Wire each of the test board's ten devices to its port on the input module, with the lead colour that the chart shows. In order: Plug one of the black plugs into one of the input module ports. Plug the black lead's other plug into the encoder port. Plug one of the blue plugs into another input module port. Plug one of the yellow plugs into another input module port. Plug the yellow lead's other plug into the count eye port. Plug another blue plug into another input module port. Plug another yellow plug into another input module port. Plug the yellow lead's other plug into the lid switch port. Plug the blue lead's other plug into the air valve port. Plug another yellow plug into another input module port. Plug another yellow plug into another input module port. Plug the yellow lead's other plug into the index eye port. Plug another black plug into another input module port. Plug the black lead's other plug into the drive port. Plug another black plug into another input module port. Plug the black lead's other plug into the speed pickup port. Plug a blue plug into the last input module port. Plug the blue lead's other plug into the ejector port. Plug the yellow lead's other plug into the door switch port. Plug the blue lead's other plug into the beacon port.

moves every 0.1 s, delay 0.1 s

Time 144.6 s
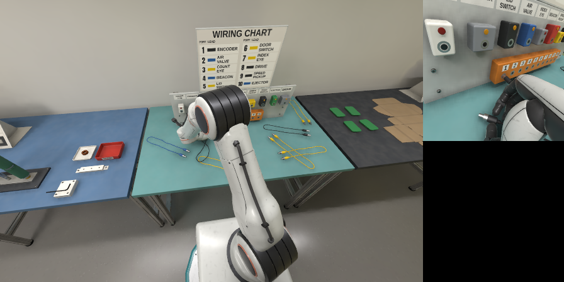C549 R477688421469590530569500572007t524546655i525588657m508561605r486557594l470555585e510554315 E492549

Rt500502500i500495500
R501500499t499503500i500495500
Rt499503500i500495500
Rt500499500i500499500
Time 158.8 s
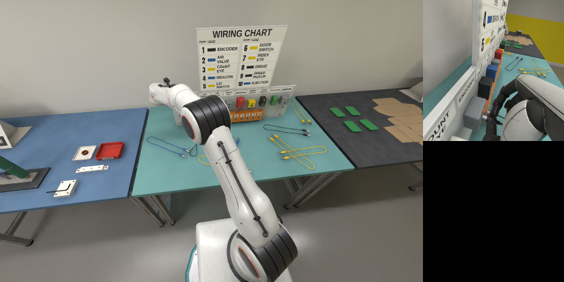C549 R479652436497590544600500505002t527549654i529581657m509564589r486561580l469559572e501563320 E492549

Rt500495500i500506500m500500502r500499501l500499501
Rt498492500i498511500m500499508r500500505l501498505
Rt498495500i497508500m500497510r500498505l500498504
Rt498498500m500498510r500498509l501498508
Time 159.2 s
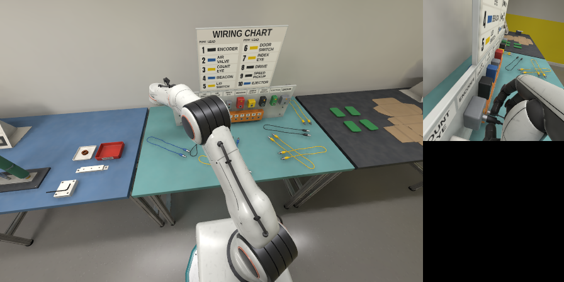C549 R479652436497590544600500505013t526542654i527591657m509562597r486560584l469557576e501563320 E492549

Rt499501500i497500499m500500508r500498507l500499505
Rr500499507l500500504
Rr500500503l501500502
Rm499500501r500500503l501500502
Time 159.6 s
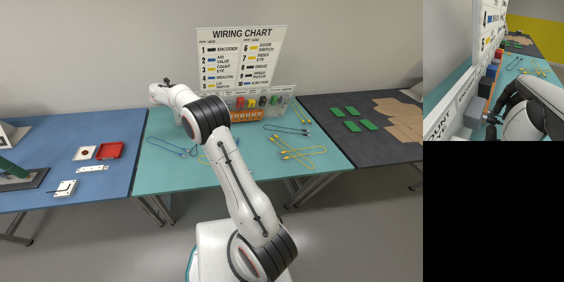C549 R479652436497590544600500505012t525543654i525591656m509562604r486558593l470556583e501563320 E492549

Rl501500502
Rm500500501l500500502
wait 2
R503489495
R503479489
R502476475499504500500
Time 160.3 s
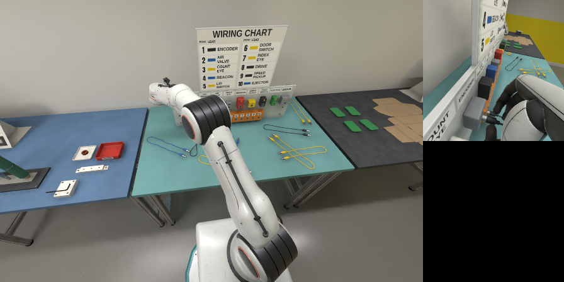C549 R479650435497590544600500505012t525543654i525591656m509562605r486557594l470556584e503560318 E492549

R499480462498509500500
R495485456498512500500
R492488455498513500500
R491491455497514500500
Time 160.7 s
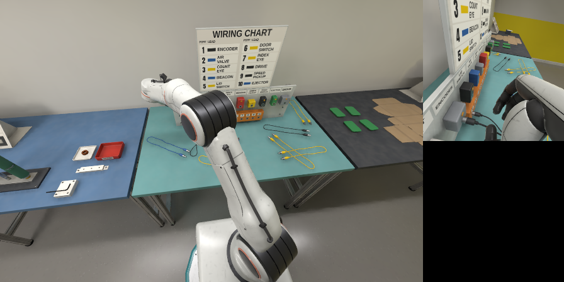C549 R478642419503591542600501492012t525543654i525591656m509562605r486557594l470556584e502554310 E492549

R491493456497515500500
R492492456497515500500
R492492457497514500500
R494493466497511500500
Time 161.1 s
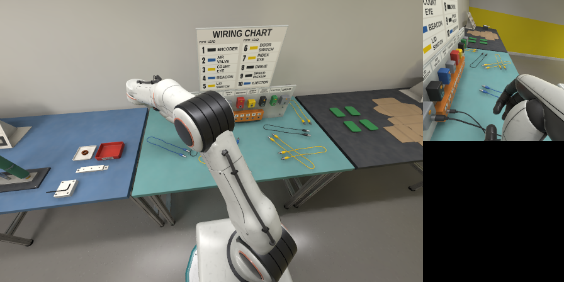C549 R474638399511592539596501471012t525543654i525591656m509562605r486557594l470556584e501552306 E492549

R496495476498508500500
R498498487498505500500
hold
hold
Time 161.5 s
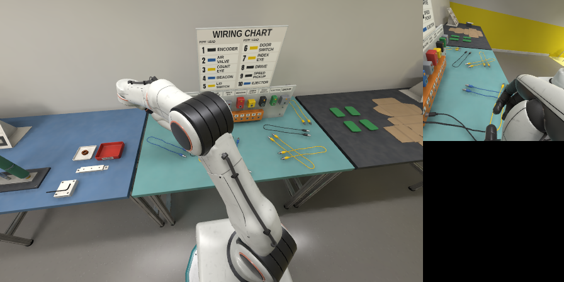C549 R472637390514592535592500461012t525543654i525591656m509562605r486557594l470556584e500552305 E492549

hold
R502499499
hold
R502499499 B500501500
R503499500
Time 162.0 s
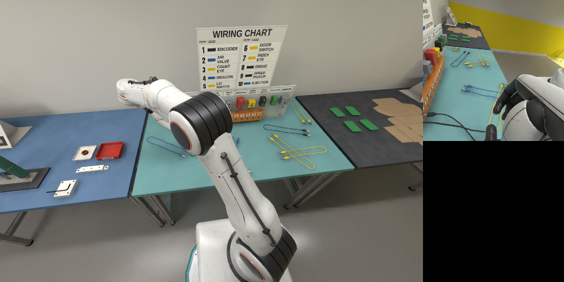C549 R472637390515593535592500461012t525543654i525591656m509562605r486557594l470556584e500552305 E492549

R503499500 B500502500
R504499499 B500503500
R504499499 B500504500
R505499500 B500504500
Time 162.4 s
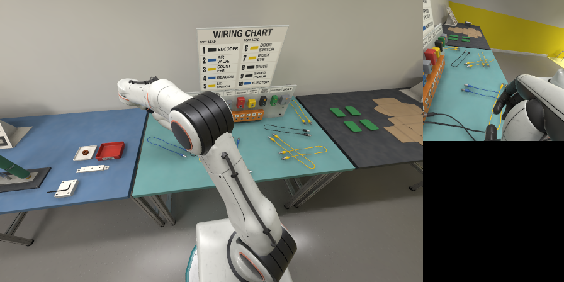C549 R473637390514593535592500461012t525543654i525591656m509562605r486557594l470556584e500552305 E492549

R506499500 B500504500
R507499499 B500505500
R507499499 B500506500
R507499500 B500506500
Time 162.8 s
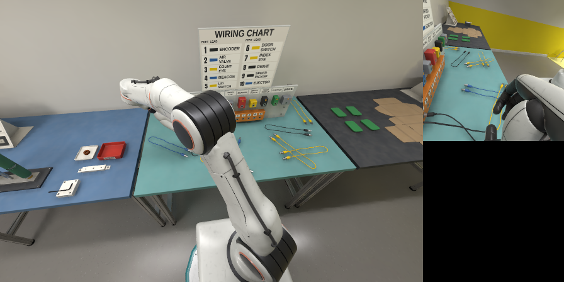C548 R467635394514593535592500461012t525543654i525591656m509562605r486557594l470556584e493549307 E492549

R507498500 B500506500
R509498500 B500507500
R509499500 B501508500
R509500500 B501509500
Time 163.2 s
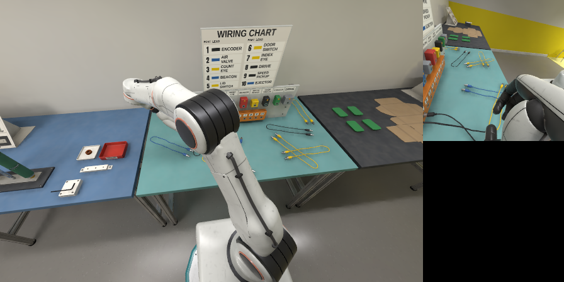C548 R474636395514593535592500462012t525543654i525591656m509562605r486557594l470556584e499549308 E492549

R509499501 B500509500
R511498500 B500509500
R511499500 B500510500
R512499501 B500511500
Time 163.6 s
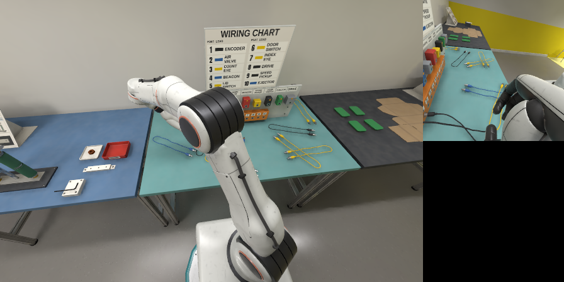C548 R476637393515593535592500460012t525543654i525591656m509562605r486557594l470556584e498549305 E492549

R511499500 B500511500
R512499500 B500511500
R513499501 B500511500
R513499500 B500512500
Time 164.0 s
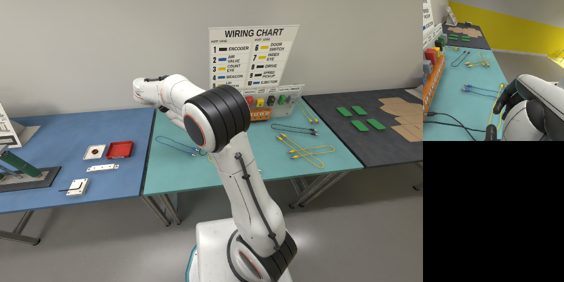C549 R480637393515593535592500460012t525543654i525591656m509562605r486557594l470556584e499546302 E492549

R514499500 B500513501
R514498501 B500513500
R514498501 B500513500
R515499501 B500514500
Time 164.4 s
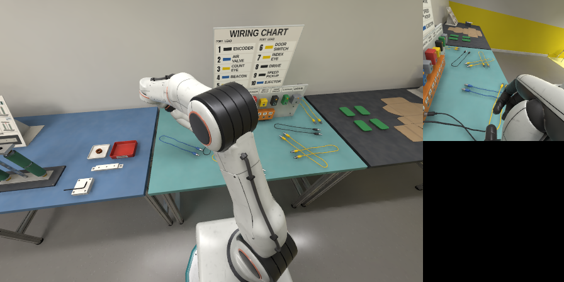C549 R485635394514593535592500461012t525543654i525591656m509562605r486557594l470556584e502543302 E492549

R515499500 B500514500
R515499500 B501514500
R515499501 B501515500
R517500502 B500516500
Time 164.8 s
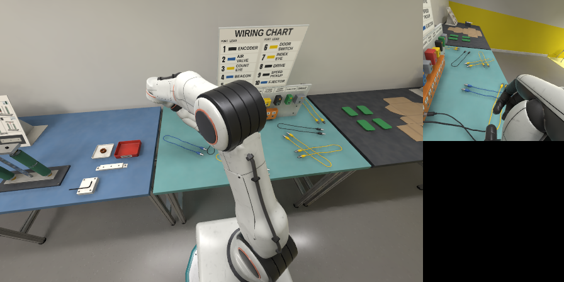C548 R496635397514593535592500461012t525543654i525591656m509562605r486557594l470556584e509542304 E492549

R516499500 B500515500
R516498500 B500515501
R517499501 B500516501
R517499501 B500517500
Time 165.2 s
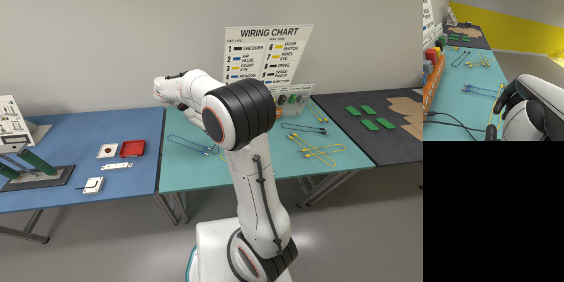C549 R501635396514593535592500462012t525543654i525591656m509562605r486557594l470556584e513541302 E492549

R517499501 B500516500
R518499501 B500516500
R518499501 B500517500
R517499501 B501517500
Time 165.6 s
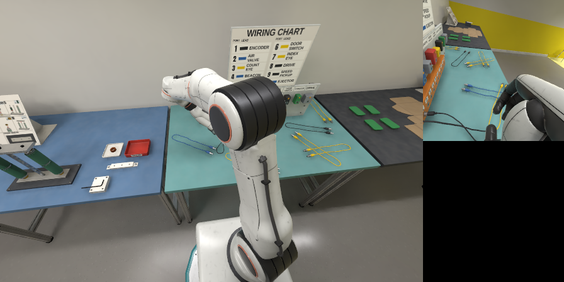C549 R511638398514593535592500462012t525543654i525591656m509562605r486557594l470556584e518543301 E492549

R517499501 B501517500
R517499502 B500517500
R518499501 B500517500
R518499500 B500517500
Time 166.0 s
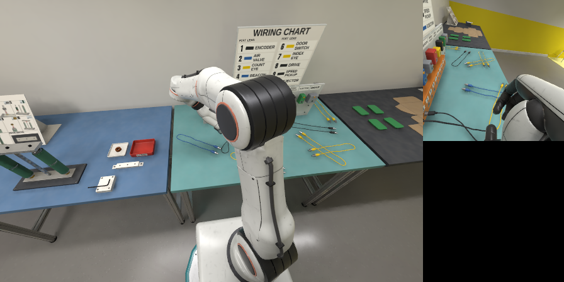C549 R515637395514593535592500462012t525543654i525591656m509562605r486557594l470556584e517539296 E492549

R518499501 B500518500
R518499501 B500518500
R518499501 B500518500
R518499501 B500517501
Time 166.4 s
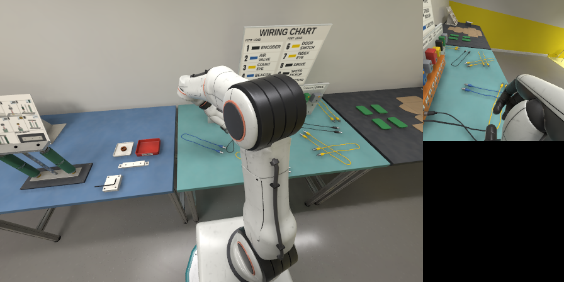C549 R522632397515593534591500459012t525543654i525591656m509562605r486557594l470556584e515534297 E492549

R518499501 B500517501
R518499501 B500517500
R517499501 B501517500
R517499501 B501517500
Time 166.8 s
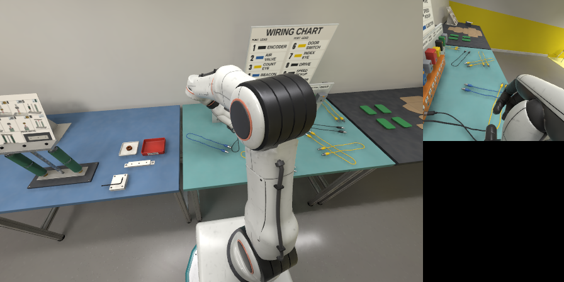C549 R528636400514593535592500461012t525543654i525591656m509562605r486557594l470556584e521537298 E492549

R517499502 B500517500
R517499501 B500517500
R518499500 B500517500
R517499501 B500517500
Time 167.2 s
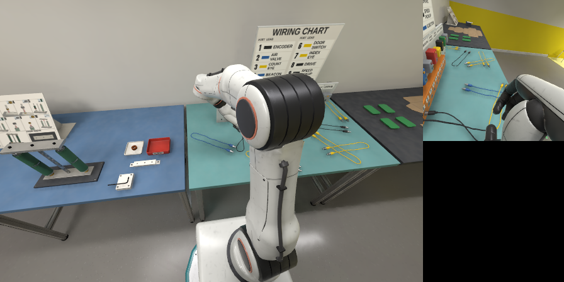C549 R538636406514593535592500462012t525543654i525591656m509562605r486557594l470556584e525536301 E492549

R517499501 B500517500
R516499501 B500516500
R516499501 B500516500
R516499501 B500516500
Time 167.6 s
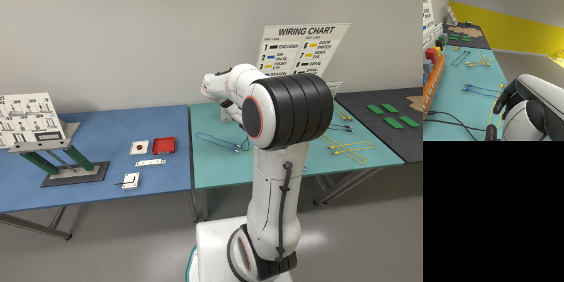C548 R541637403514593534592500461012t525543654i525591656m509562605r486557594l470556584e523537298 E492549

R515499501 B500515500
R515499501 B500515501
R516499501 B501515501
R515499500 B501515500
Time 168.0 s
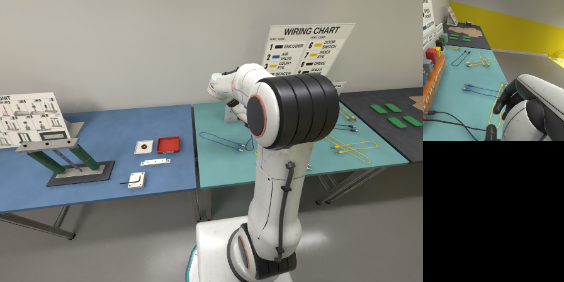C548 R555636403514593535592500462012t525543654i525591656m509562605r486557594l470556584e531536296 E492549

R514499501 B500514500
R514499500 B500513500
R514499500 B500513500
R513500501 B500513500
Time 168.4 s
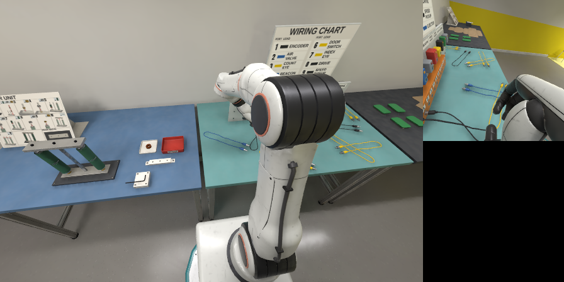C549 R555632403514593535593500462012t525543654i525591656m509562605r486557594l470556584e527532295 E492549

R512499501 B500513500
R512499500 B500513500
R512499500 B500512500
R512499500 B500511500
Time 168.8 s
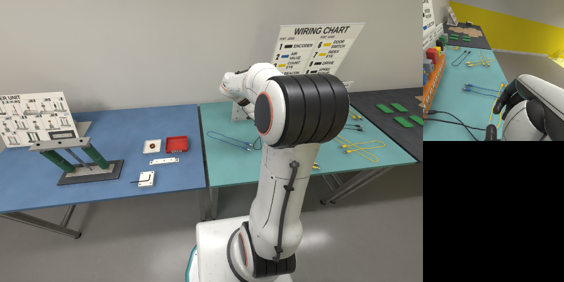C549 R563638403514593535592500461012t525543654i525591656m509562605r486557594l470556584e530538296 E492549

R511499501 B500511500
R511499500 B500511500
R510499500 B500510500
R510499500 B500509500
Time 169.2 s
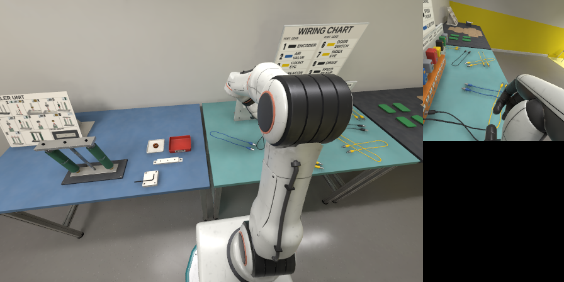C548 R567636404514593535592500461012t525543654i525591656m509562605r486557594l470556584e531536296 E492549

R509500500 B500509500
R508500500 B500509500
R508499500 B500508500
R507499500 B501507500
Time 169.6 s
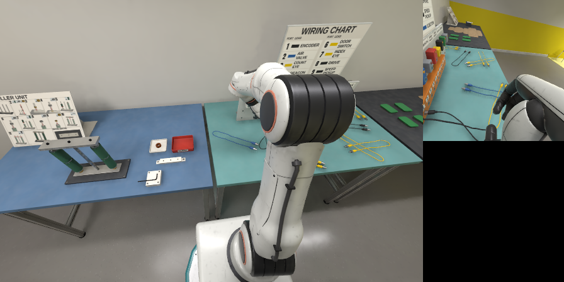C549 R572634404514593534592500461012t525543654i525591656m509562605r486557594l470556584e533534296 E492549

R507499500 B501507500
R507499500 B500507500
R506499500 B500506500
R505499499 B500505500
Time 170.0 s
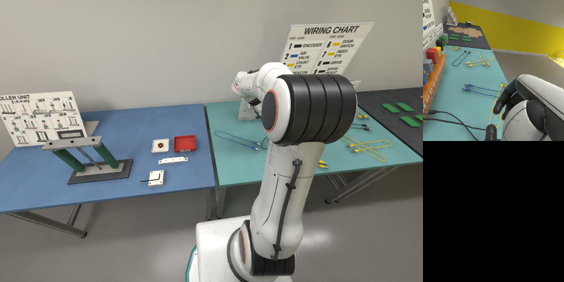C548 R576635405514593535592500461012t525543654i525591656m509562605r486557594l470556584e535536297 E492549

R505499500 B500504500
R504499499 B500504500
R503499499 B500504500
R503500499
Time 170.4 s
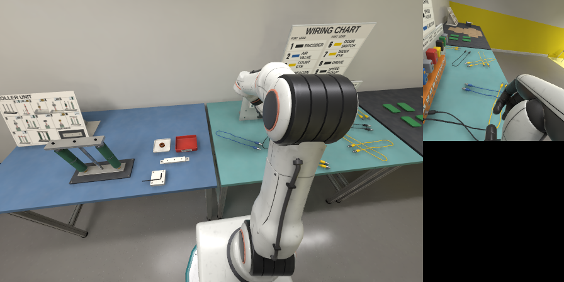C548 R578635406514593535592500461012t525543654i525591656m509562605r486557594l470556584e536536298 E492549

B500502500
R503499500
B500501500
R501499499
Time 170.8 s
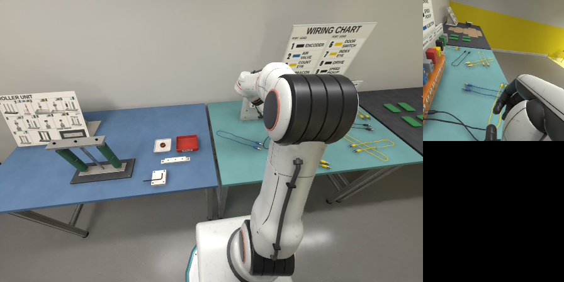C549 R576637406514593535593500462012t525543654i525591656m509562605r486557594l470556584e535538298 E492549

hold
hold
R498502497500504500500
R495505494500508500500
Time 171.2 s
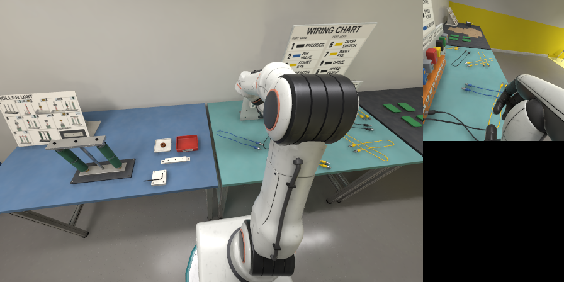C549 R576637406515593534592500460012t525543654i525591656m509562605r486557594l470556584e535538298 E492549

R492509493500512500500
R490510492500515500500
R490512492500516500500
R491512491500517500500
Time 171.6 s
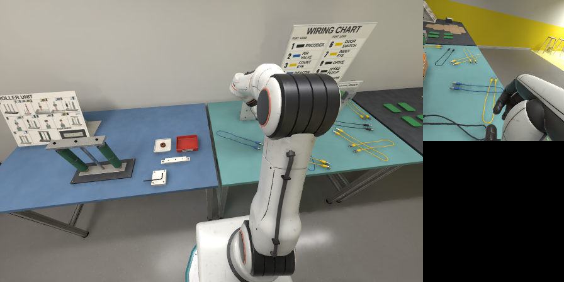C549 R573642402522593531581500442012t525543654i525591656m509562605r486557594l470556584e533541305 E492549

R491512490500517500500
R491512490500516500500
R491512491500516501500
R491511492500516501500
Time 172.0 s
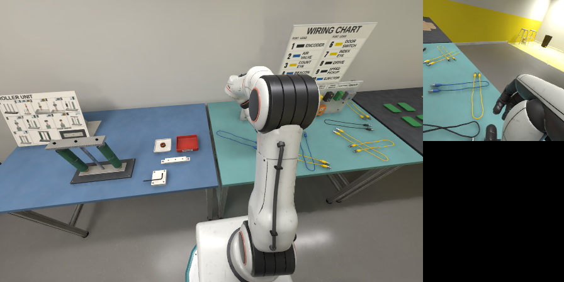C549 R569647398529592525564501423012t525543654i525591656m509562605r486557594l470556584e532545312 E492549

R492511491500517500500
R492510490500517500500
R492510490500516501500
R492510491500516501500
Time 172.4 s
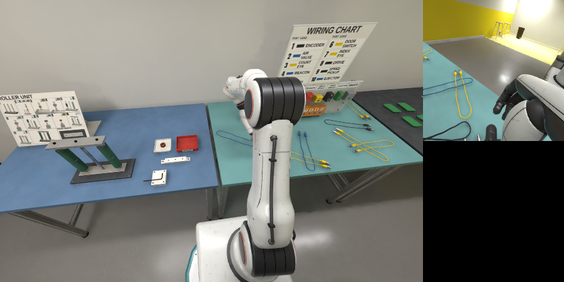C549 R566652394534592518544501410012t525543654i525591656m509562605r486557594l470556584e531549317 E492549

R492511490500516501500
R492512490500516501500
R494512492500516500500
R495514496500517500500
